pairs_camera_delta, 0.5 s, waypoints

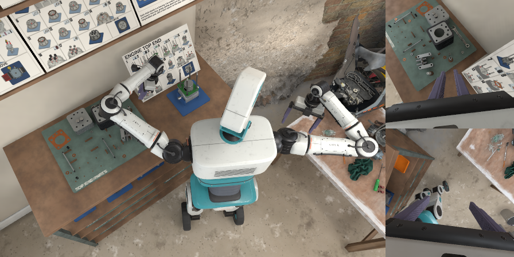R 525 -15 1459, -10 61 79, 91 37 -17, 128. L -273 -179 1521, -41 44 80, -14 -89 42, 26. Base. Camera 1465, 2 -45 -89

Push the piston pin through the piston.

R: position x=+0 y=+0 z=+0 | L: position x=-83 y=+35 z=+62 rotation rx=-2.0 ry=-4.7 rz=+5.5 | base forward=+0 left=+0 turn_left=+0.0
